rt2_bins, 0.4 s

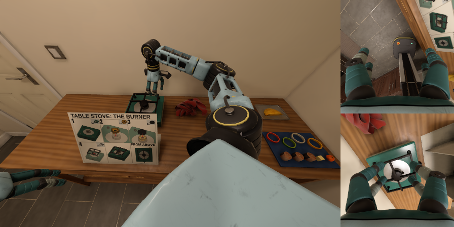R 486 -425 251, -1 1 -100, -29 96 1, 50, tips 19 -33 131, 19 33 131, -19 33 131, -19 -33 131. L 386 143 318, 0 0 -100, 0 -100 0, 112, tips 19 66 131, 19 -66 131, -19 -66 131, -19 66 131. Base. Head -52 50. Camera 101 -62 670, 39 -51 -77, -79 -62 0

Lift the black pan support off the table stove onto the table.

0 159 132 100 128 129 168 141 128 128 128 128 128 128 128 128 128 128 128 128 128 128 128 128 128 128 0 128 128 128 128 128 128 128 128 128 128 128 128 128 128 128 128 128
